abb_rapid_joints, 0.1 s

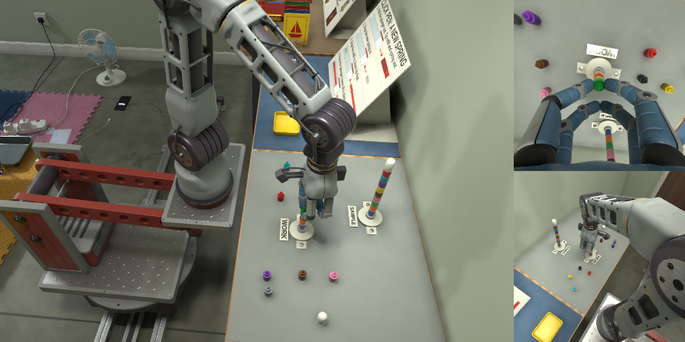R joints 34 -1 124 0 58 -135, 624 -204 85, 0 0 -100, -19 98 0, 12, tips 18 -14 146, 18 14 145, -18 7 143, -18 -6 143. Torso joints 180. Camera 545 -725 771, -6 67 -74, 100 9 0
MoveAbsJ [33.7,-1.5,123.8,-0.1,57.8,-134.8], vmax, fine, tool0;
g_MoveTo 12.3;
Set_thumb [18.3,-14.1,146.1];
Set_index [18.4,14.3,145.4];
Set_middle [-18.4,7.0,142.8];
Set_ring [-18.4,-5.9,142.9];
Set_torso [180.0];

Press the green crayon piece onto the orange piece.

MoveAbsJ [33.7,-1.0,124.6,-0.1,56.5,-134.7], vmax, fine, tool0;
g_MoveTo 0.5;
Set_thumb [18.3,-6.5,143.4];
Set_index [18.4,3.7,141.5];
Set_middle [-18.4,3.5,141.4];
Set_ring [-18.4,-2.5,141.5];
